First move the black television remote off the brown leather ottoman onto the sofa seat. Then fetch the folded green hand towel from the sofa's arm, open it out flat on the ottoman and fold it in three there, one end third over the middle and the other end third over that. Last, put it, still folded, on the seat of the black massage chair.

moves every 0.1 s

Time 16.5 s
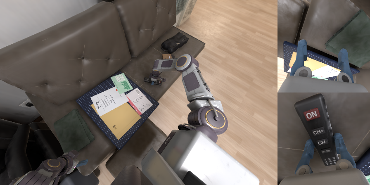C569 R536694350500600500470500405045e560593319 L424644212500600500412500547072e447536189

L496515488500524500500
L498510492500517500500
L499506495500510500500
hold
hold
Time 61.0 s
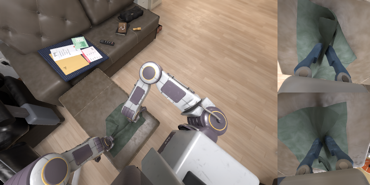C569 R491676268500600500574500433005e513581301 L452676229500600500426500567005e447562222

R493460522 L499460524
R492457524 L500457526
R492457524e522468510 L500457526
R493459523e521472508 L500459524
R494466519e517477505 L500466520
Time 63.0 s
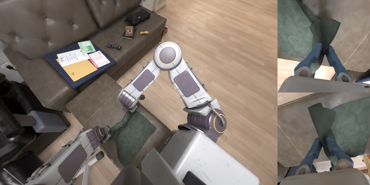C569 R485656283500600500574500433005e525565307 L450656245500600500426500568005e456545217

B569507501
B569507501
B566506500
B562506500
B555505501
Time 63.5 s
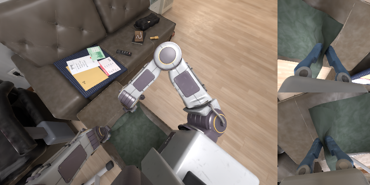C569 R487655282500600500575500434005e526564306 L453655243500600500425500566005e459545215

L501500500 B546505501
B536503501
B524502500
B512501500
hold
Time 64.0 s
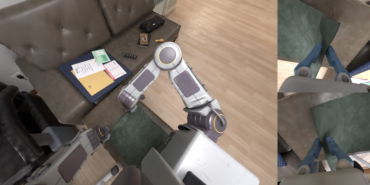C569 R490657278500600500574500433005e527566303 L455657241500600500426500568005e459547213

hold
hold
hold
hold
hold
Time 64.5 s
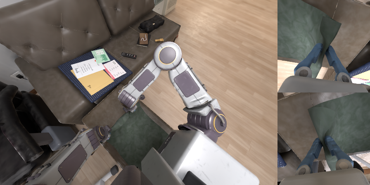C569 R490657278500600500574500433005e527566304 L455657240500600500426500568005e458547214

hold
hold
R499501501 L499501501
R497506503 L497506502
R494514506 L494514505
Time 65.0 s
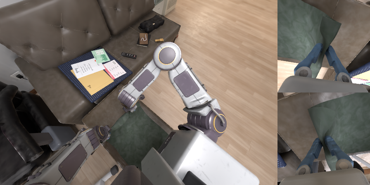C569 R490658278500600500574500433005e527567304 L455658241500600500426500568005e458547214

R489524510 L489524510
R484533514 L485533514
R481540517 L481540517
R479544519 L480544518
R479545519 L479545519
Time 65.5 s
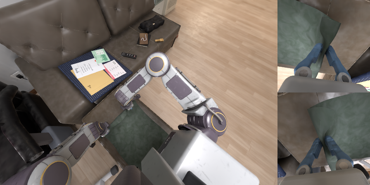C569 R483672284501600500574499433005e522575303 L448672247500600500426500568005e454559221

R479545519500501501500 L479545518
R481543518 L480543517
R482541516 L482540516
R485537514 L484537514
R486534513 L487534512
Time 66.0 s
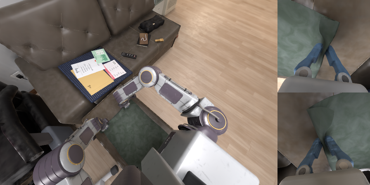C569 R476689291500600499573499432005e515589299 L441689253500600500427500568005e451577225

R489529511 L489529510
R490524508501500500511 L491523508500500500511
R494515505 L494515506
hold
hold
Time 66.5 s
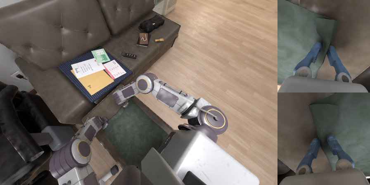C569 R473696293501600500573499432016e512596295 L438696256501600499427501568015e451588226

hold
hold
R499500501500500501503 L499500500501500500503
R496500504 L496500503
R492500508500500500509 L492500507500500500506
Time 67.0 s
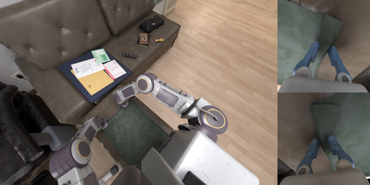C569 R473696294500600500573500432020e513596295 L438696256500600500427500568020e450588226

R486500512 L486500513
R482499516500500500507 L482499516500500500507
R480495517 L480495518
R482489517 L481489516
R487478514e498493499 L485479511
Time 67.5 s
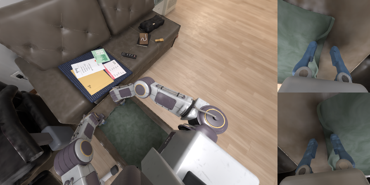C569 R466694300500600500573500432030e510599291 L431694262501600500427501568030e450592226

R494470511500500500514 L488470505500500501514
R501468510 L490467498
R507471511500500500526 L491470493500500500526
R511474513 L489474488
R514477514500500500521 L487477485500500499521
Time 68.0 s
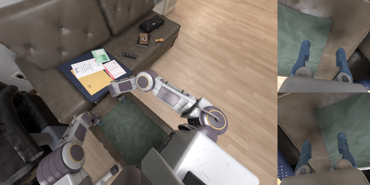C569 R468683305500600500573500432064e512591295 L427683261500600500427500568064e449582225

R514480514 L487480485
R513483513 L488484486
R509489509 L492490490
L496494494
hold
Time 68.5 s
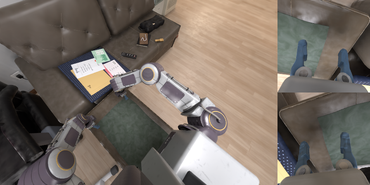C569 R471677309500600500573500432072e517585300 L423677257500600501427500568072e446575222

hold
L500500500
hold
R498503498 L501503503
R495508495 L504508506
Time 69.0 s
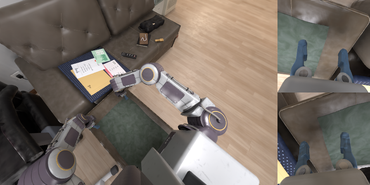C569 R471678308500600500573500432072e516585300 L423678257500600500427500568072e446575222

R490517490 L508517512
R485526485 L513526519499501500500
R482534482500500499500 L516534522
R483538483 L515538522
R487538486 L512538516
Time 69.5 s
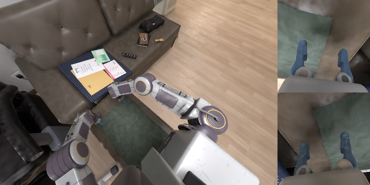C569 R466689303501600499573499432072e510594292 L428689264501600499427501569072e449587225

R492535491 L507535510
R496529496500500501500 L504530505
R498523499 L501524502
R499516500 L500517500
hold
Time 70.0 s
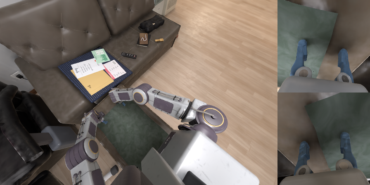C569 R464699301501600499573499432072e508606285 L429699266501600499427501569072e452601226

hold
hold
R500501500
hold
R500501500500500500490 L500501500500500500490
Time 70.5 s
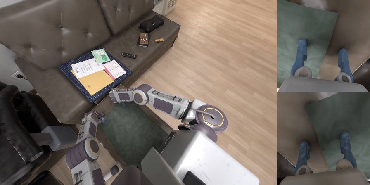C569 R464700301501600499573499432072e508607285 L430699266501600499427501569072e452601226

R502500499 L502501498
R504500497500500500479 L504500497500500500479
R506500495 L506500495
R506500494500500500475 L506500495501500501476
R506500494 L506500495
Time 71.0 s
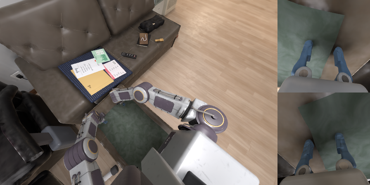C569 R466699300501600499573498432045e509605287 L431699264501600499427501569044e452599226

R506500494500500501481 L506501495501500501482
R506501495 L506501494
R507502494500500500490 L507501494500500500490
R507502494500500500490 L507502494500500500490
R507502494500500500490 L507502493500500500490
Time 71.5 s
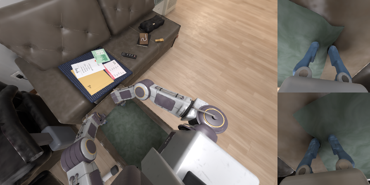C569 R468699298501600499573499432019e510602289 L434699262501600499427501569019e452596226

R507502494500500500490 L507503493500500500490
R507503494500500500491 L507503494500500500491
R507503494500500500494 L506502494500500500494
R506502496 L505502496
R504502497
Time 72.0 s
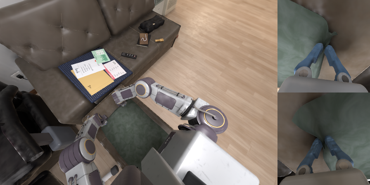C569 R470699296500600499573499432005e511601291 L435699260501600500427501569004e452594227

L503502497
L502502498500500500495
L502502498
hold
hold
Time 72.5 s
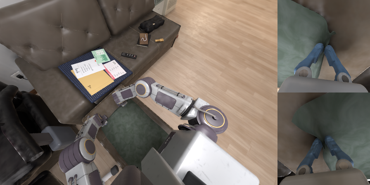C569 R470699296500600499573499432005e511601291 L436699260500600500427501569003e452594227

hold
hold
R504496497 L504496496
R507490494 L506490494
R510480491 L509480491
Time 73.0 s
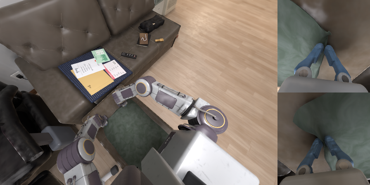C569 R471698294500600499573499432005e511599292 L437698259500600500427500569003e452592227

R512472490 L511471490
R512466490 L512466489
R513465489 L513465488e496462494
R512470489 L512471489
R509476491 L510477491
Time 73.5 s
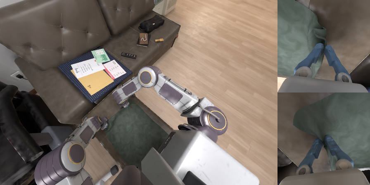C569 R476685290500600499573499432005e515588298 L441685255500600500427500569003e451578226

L506486495
R503493498
L501497499
hold
hold
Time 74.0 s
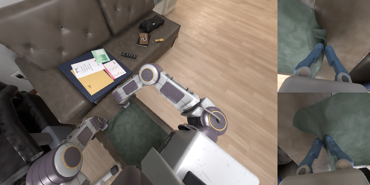C569 R477683289501600499573499432005e516584299 L443683254501600500427501569003e451574225

R500500500
hold
hold
hold
hold
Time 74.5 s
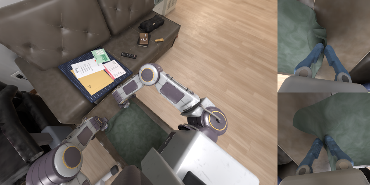C569 R477683289501600499573499432005e516584299 L442683254501600500427501569003e451574225

R505496496 L504496496
R511491490 L510492491
R520485482 L519485483
R527482475e512484509 L528482475
R534484469e512488509 L535483469
